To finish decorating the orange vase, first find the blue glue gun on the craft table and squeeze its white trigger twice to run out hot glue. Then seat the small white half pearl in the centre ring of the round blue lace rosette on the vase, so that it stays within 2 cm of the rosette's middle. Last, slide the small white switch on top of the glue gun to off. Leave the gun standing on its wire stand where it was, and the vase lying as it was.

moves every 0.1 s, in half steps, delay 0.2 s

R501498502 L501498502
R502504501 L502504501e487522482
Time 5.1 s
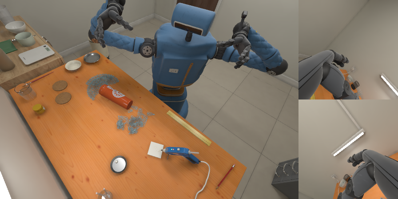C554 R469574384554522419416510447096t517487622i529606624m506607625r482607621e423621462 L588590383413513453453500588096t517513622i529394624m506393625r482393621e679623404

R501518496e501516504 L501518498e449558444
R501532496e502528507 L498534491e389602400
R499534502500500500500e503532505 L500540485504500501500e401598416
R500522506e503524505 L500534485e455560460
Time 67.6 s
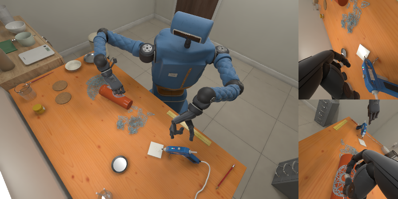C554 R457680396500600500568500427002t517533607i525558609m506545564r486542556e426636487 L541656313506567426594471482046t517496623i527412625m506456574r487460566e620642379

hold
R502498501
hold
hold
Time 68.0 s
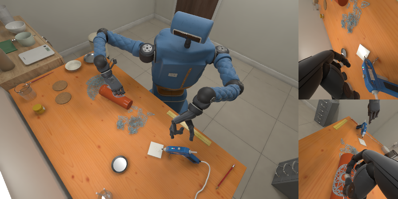C554 R457680395500600500568500427002t517533607i525558609m506545564r486542556e426636487 L541656313506567426594471482046t517496623i527412625m506456574r487460566e620642379

hold
Rt502504499i500496498
Rt501500500i500499500
Rt500498500i500502500m500500501r500500501
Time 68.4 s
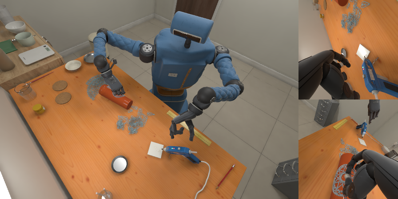C554 R457681395500600500568500427000t518535607i525556608m506545564r486542556e426636487 L541656313506567426594471482046t517496623i527412625m506456574r487460566e620642379

Rt499496501i501507501m500499505r500499505
Rm500498507
Ri500503500m500499507r500499505
Rm500500506r500499505
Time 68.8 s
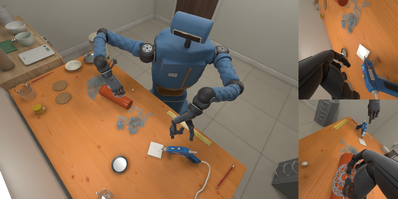C554 R457681395500600500568500427005t517531608i525562609m506543570r487541561e426636487 L541656313506567426594471482046t517496623i527412625m506456574r487460566e620642379

Rr500499505
hold
Rm500500501
R501496502
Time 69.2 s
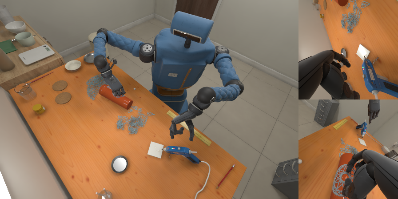C554 R457681395500600500568500427005t517531608i525562609m506544574r487540566e426636487 L541656313506567426594471482046t517496623i527412625m506456574r487460566e620642379

R503494505
R504490507
R507484510
R511472513e499506502
R513454518
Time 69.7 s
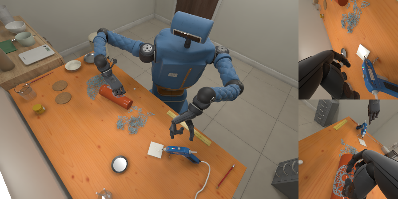C554 R457679397500600500568500427005t517531608i525562609m506544575r487540566e427636488 L541656313506567426594471482046t517496623i527412625m506456574r487460566e620642379

R513442518
R512436516
R509450511
R505476505
